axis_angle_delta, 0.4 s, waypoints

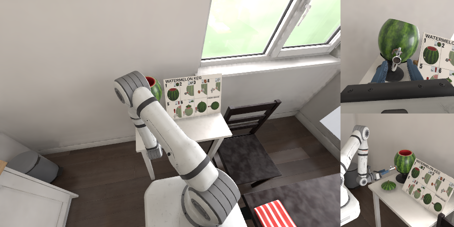R 541 162 170, 100 0 0, 0 -94 33, 46. Base. Head -10 50. Camera 0 137 837, 63 -11 -77, -17 -98 0

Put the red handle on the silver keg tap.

position: -0.3 -3.0 2.6; rotation: -0.91 0.40 0.02 22.8
base: 0.0 0.0 0.0
